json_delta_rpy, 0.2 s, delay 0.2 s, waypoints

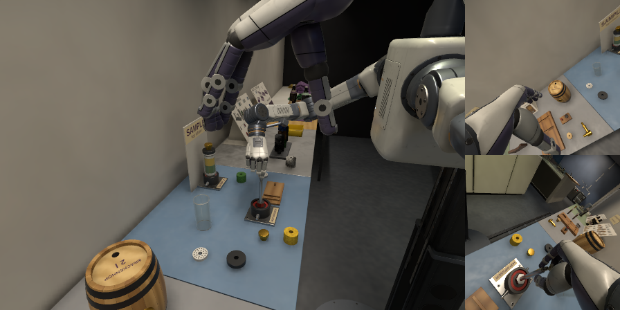R 456 -19 176, 0 2 -100, -31 95 2, 6, tips 15 32 124, 15 62 125, 6 44 74, -10 40 66, -21 39 59. L 332 470 532, 0 0 -100, -100 0 0, 96, tips 15 12 123, 21 -106 124, 4 -106 125, -13 -107 122, -28 -104 102. Base. Camera 283 722 608, 32 -85 -42, -94 -34 -4

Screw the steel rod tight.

{"right": {"position": {"x": -0.1, "y": 0.2, "z": 0.1}, "rotation": {"roll": -0.3, "pitch": -0.4, "yaw": 29.3}, "thumb": {"thumb_x": 0.1, "thumb_y": -0.2, "thumb_z": 0.0}, "index": {"index_x": 0.6, "index_y": -0.8, "index_z": -0.2}, "middle": {"middle_x": -0.1, "middle_y": 0.0, "middle_z": 0.1}, "ring": {"ring_x": 0.0, "ring_y": -0.1, "ring_z": 0.0}, "little": {"little_x": 0.2, "little_y": -0.1, "little_z": -0.4}}, "left": {"position": {"x": -0.1, "y": 0.1, "z": 0.0}}}
